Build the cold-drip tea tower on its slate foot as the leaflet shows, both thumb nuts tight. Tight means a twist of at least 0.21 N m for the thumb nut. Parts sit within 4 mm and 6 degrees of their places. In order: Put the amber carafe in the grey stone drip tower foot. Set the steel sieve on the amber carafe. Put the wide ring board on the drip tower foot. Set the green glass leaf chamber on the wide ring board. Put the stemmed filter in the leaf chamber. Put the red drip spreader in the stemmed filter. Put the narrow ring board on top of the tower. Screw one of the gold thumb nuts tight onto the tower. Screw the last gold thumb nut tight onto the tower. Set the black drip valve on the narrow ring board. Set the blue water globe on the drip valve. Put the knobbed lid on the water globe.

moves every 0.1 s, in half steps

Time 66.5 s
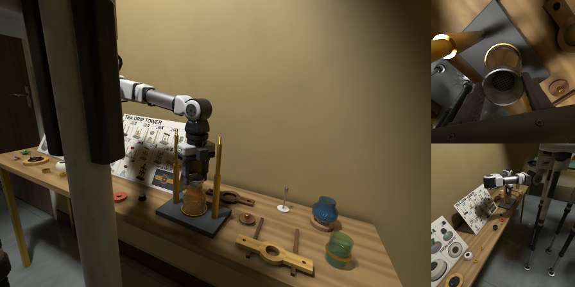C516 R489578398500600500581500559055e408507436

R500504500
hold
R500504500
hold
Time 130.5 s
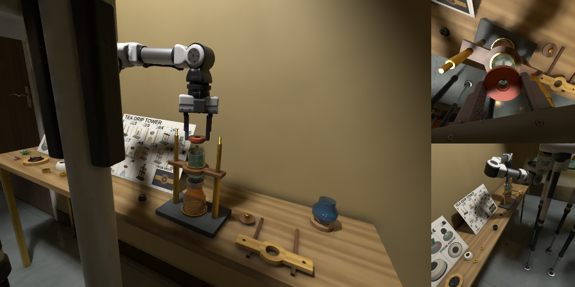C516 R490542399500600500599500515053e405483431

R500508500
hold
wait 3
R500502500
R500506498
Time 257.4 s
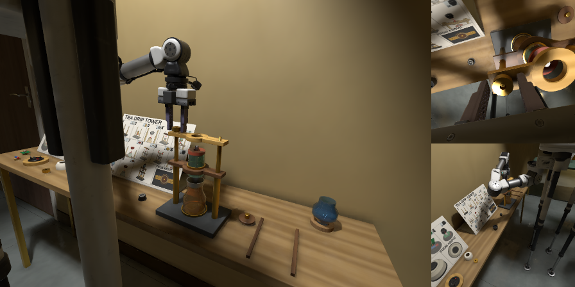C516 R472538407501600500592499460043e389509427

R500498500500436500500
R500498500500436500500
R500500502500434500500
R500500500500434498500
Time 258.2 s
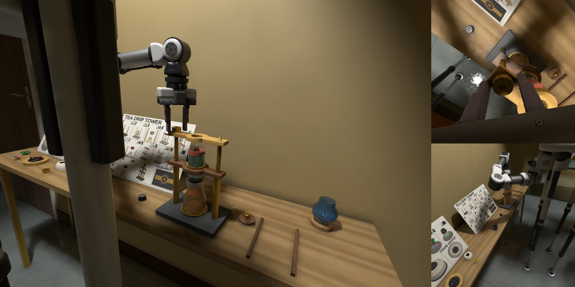C516 R472538407500600501587499550043e385496424

R500500500500436498500
R500500500498434498500
R500500500498434498500
R500500500500436500500
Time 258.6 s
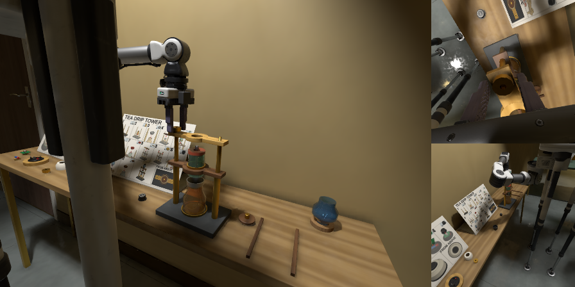C516 R472538407501600501555499584043e383490421

R500500500500436500500
R500500500500436500500
R500500500500436498500
R498500500500436500500
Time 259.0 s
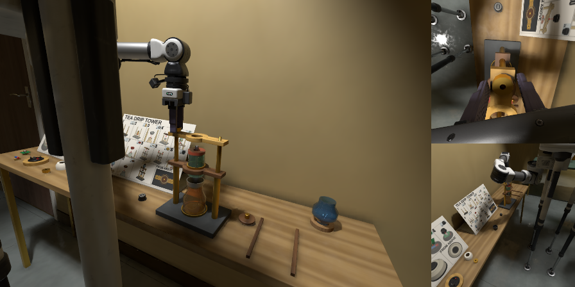C516 R472538408500600501512499599043e382483418

R500500498500436500500
R500498500500448500500
hold
hold
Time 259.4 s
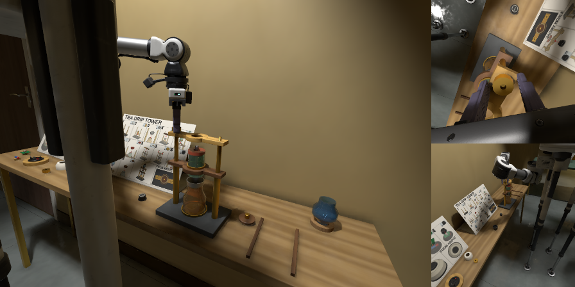C516 R472538407500600501477499597043e382477415

R500500500500500500500
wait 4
R500500500500500500493
hold
hold
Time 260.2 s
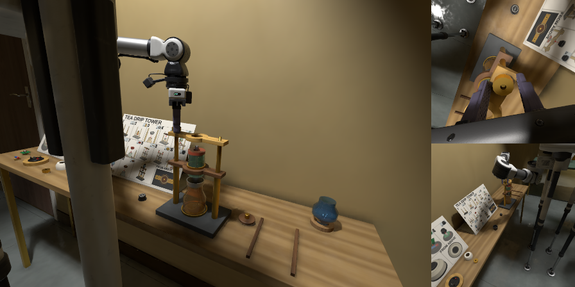C516 R472538407500600501477499597036e382477415

hold
R500500500500500500493
hold
R500500500500500500493
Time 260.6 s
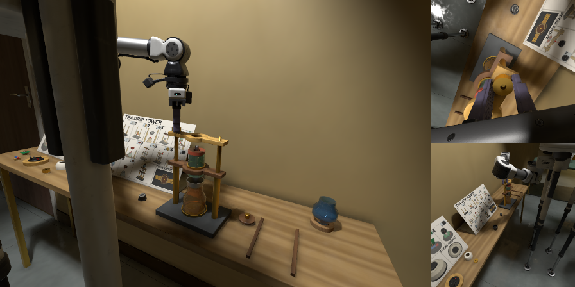C516 R472538407500600501477499597028e382477415

hold
R500500500500500500493
R500500500500500500504
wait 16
R500500500500518500500
R500500500500550500500
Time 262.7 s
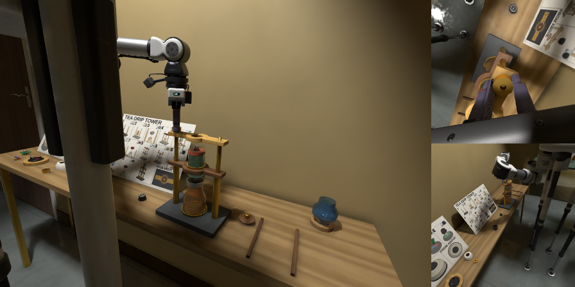C516 R472538407500600501486499599028e382478415

R500500500500574500500
R500500500500582500500
R500500500500584500500
R500500500500584500500
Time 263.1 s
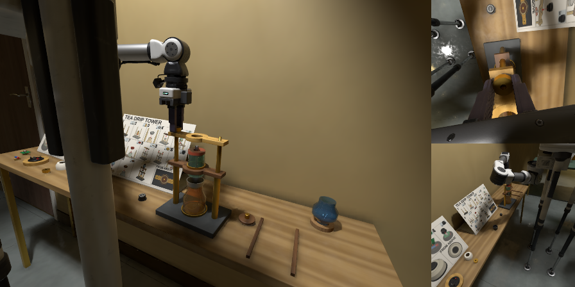C516 R472538407501600501543499590028e382487419

R500500500500584500500
R500500500500584500500
R500500500500584500500
R500500500500582500500
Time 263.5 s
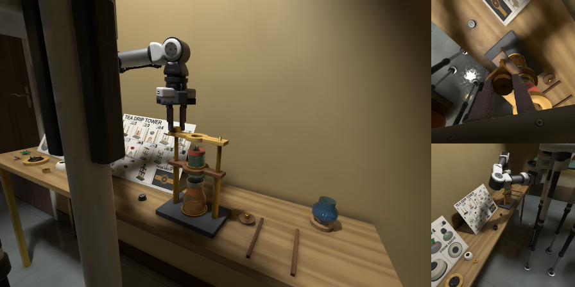C516 R472538407501600500586499551028e384496423

R500500500500584500500
R502500500502584500500
R502502500502574500504
R500502500502552500500
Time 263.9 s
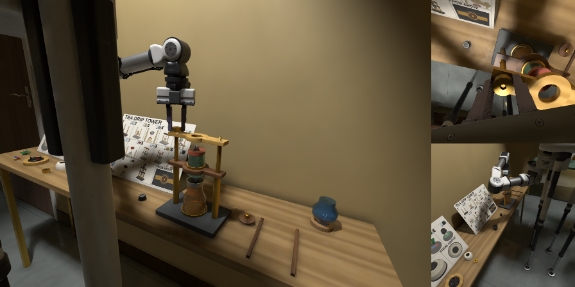C516 R472538407501600500600499499030e387503426

R500500500500536500504
R500500500500530500500
R500500500500528500500
R500500500500526500500
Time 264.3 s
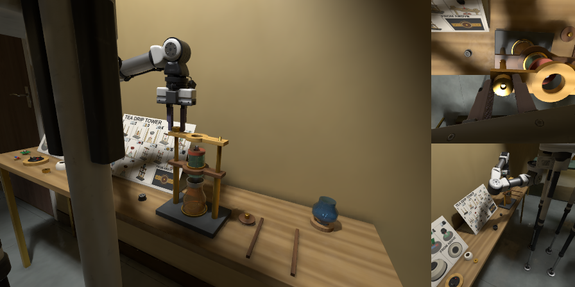C516 R472538407501600500598499478029e388507427

R500500500500526500504
R500500500500528500500
R500500500500528500504
R500500500500540500500
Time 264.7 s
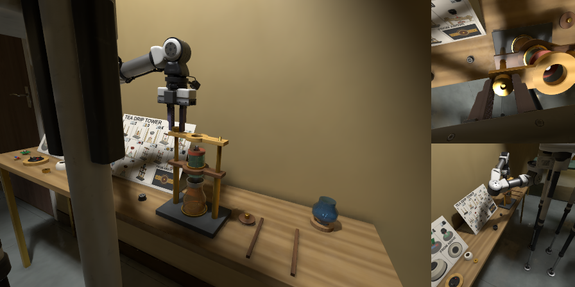C516 R472538407501600500591499459029e389509427

R500502500500562500500
R500502500500578500504
R500500500500572500500
R500500500500552500500
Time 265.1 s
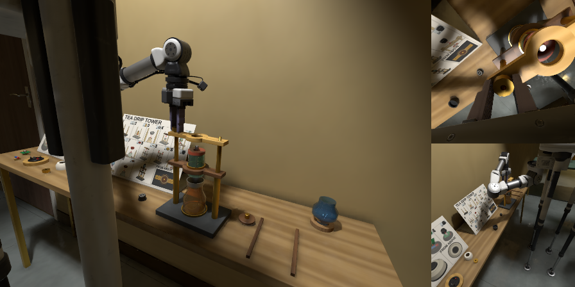C516 R473538407501600500562500421030e392515429

R500500500500534500500
R500500500500528500500
R500500500500528500500
R500500500500528500500
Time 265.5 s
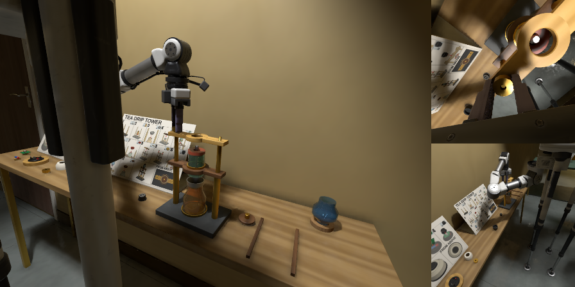C516 R473538407501600500544500410028e393518429

R500500500500528500504
R500500500500528500500
R500500500500528500500
R500500500500522500500
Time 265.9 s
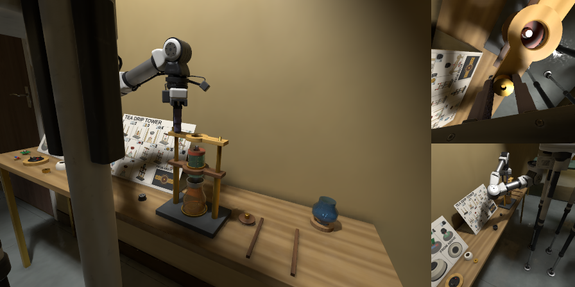C516 R473538407501600500526500403029e395520430

R500500500500512500504
hold
hold
hold
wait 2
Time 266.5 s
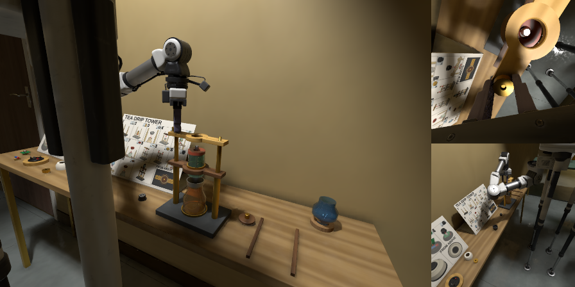C516 R473538407501600500523500403029e395520430

R500500500500500500515
R500500500500500500514
hold
hold
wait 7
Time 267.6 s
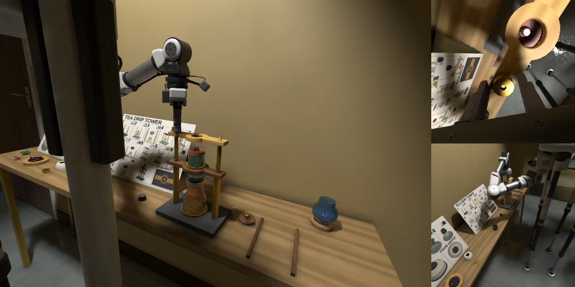C516 R473538407501600500523500403043e395520430

R500500500500486500500
R500500500500462500500
R498500500500442500500
R498500500500436500500
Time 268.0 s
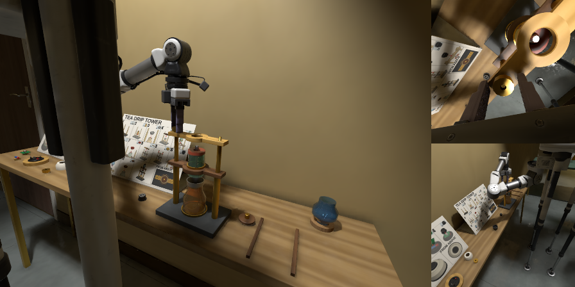C516 R472538407501600500550500414043e393518429

R500500500500436500500
R500500498500436498500
R500500498500434498500
R500500500498434500500
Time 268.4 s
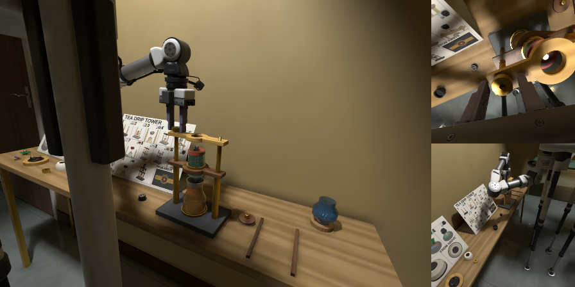C516 R472538407501600500584499446043e390512428

R500500502498436500500
R500500502500436498500
R500500500500436500500
R500498500500436500500
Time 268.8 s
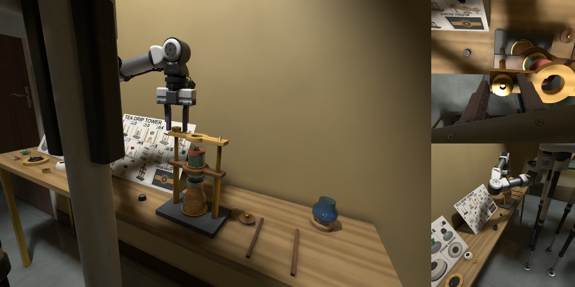C516 R472538407501600500599499489043e388507427

R500498500500434500500
R500500500500434498500
R500500498500436498500
R500500500500436500500
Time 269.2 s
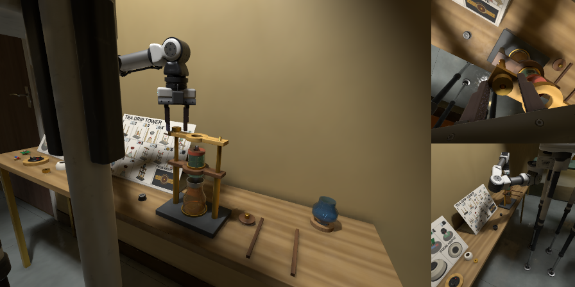C516 R472538407501600501594498534043e385500425

R500500500500436500500
R500500502500436500500
R500500500500436498500
R500500500498434498500
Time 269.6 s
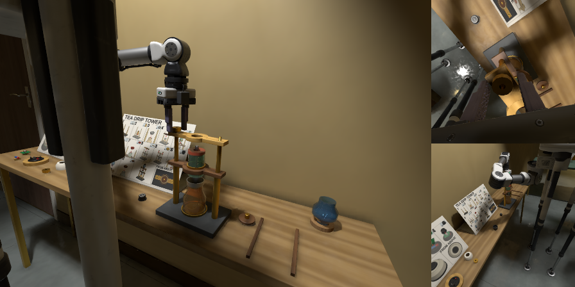C516 R472538407501600502568498573043e384494422

R500500500498434500500
R500500500500436500500
R500500500500436500500
R498500500500436498500
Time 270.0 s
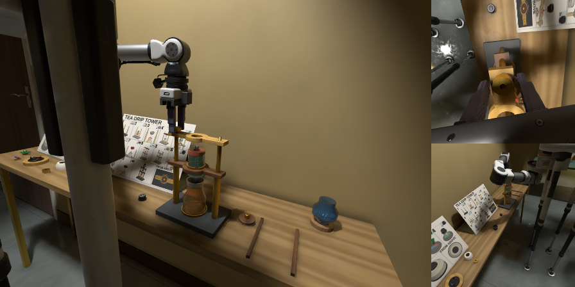C516 R472538408500600501528499596043e383487420

R498500500500436498500
R500500500500436500500
R502500500500434500500
R500500500500448500500
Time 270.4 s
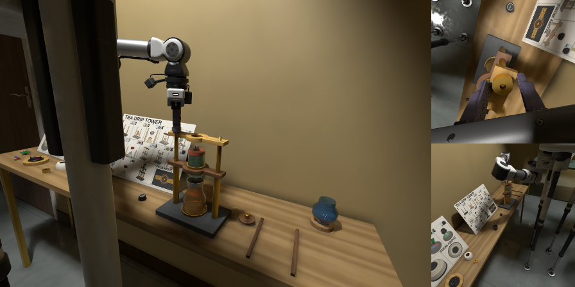C516 R472538407500600502482498598043e382479416

R498500500500474500500
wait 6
R500500500500500500493
hold
hold
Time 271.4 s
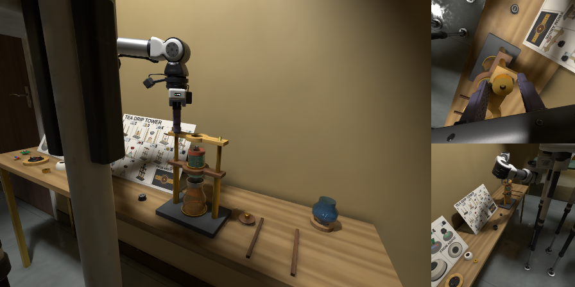C516 R472538407500600502477498597043e382478415

R500500500500500500504
hold
R500500500500500500493
hold
hold
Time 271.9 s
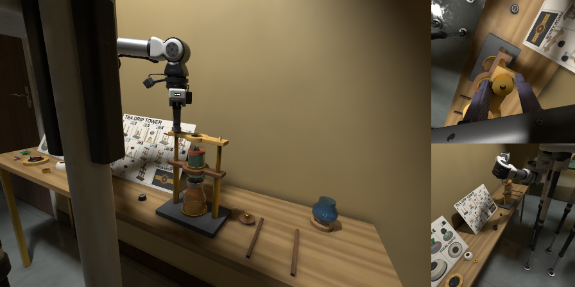C516 R472538407500600502477498597037e382478415

R500500500500500500504
R500500500500500500493
hold
hold
hold
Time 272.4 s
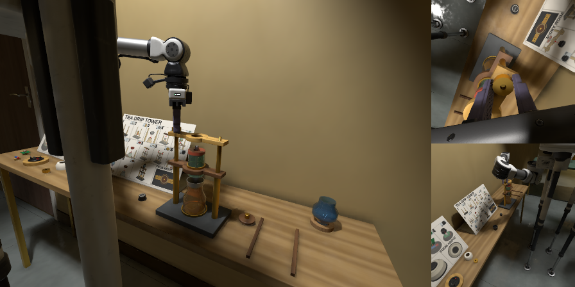C516 R472538407500600501477499597029e382478415

hold
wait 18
R500500500500518500500
R500500500500550500500
R500500500500576500504
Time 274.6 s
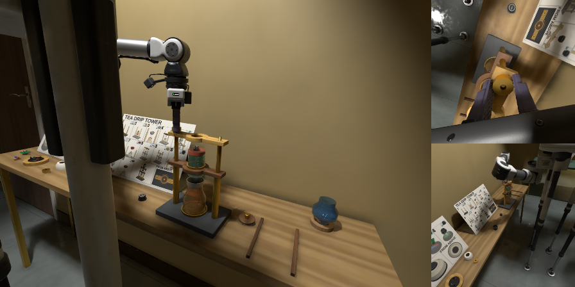C516 R472538407500600501491499600030e382480416

R500500500500572500500
R500500500502550500500
R502500500502534500500
R500500500500528502504
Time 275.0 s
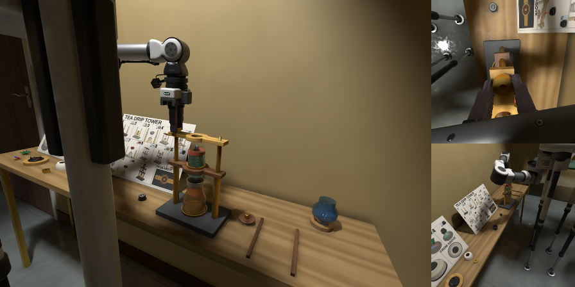C516 R472538407501600502531498595028e382486419

R500500500500528500500
R500500502500528500500
R500500502502528500500
R500500502502528500500
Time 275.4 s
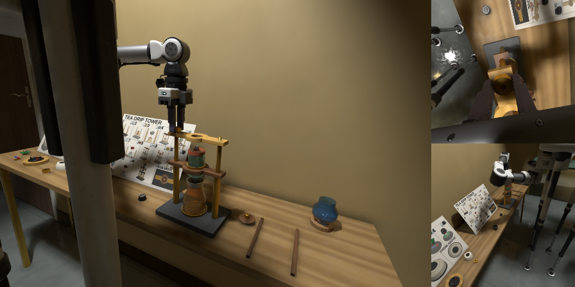C516 R472538407501600501548499587029e383489420

R500500500500530500500
R500500500500530500504
R500500500500528500500
R500500500502528500500
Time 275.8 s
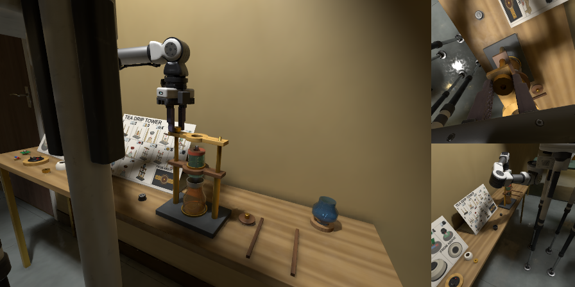C516 R472538407501600501565499576030e383492421

R502500500500528500500
R502500500500528500500
R500500500500528500500
R500500502502528500500
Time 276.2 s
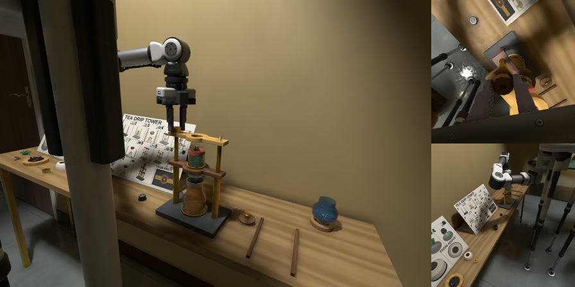C516 R472538407501600501579499561030e384495423

R500500500502528500500
R500500500500528500500
R500500500500540500500
R500500500500560500504
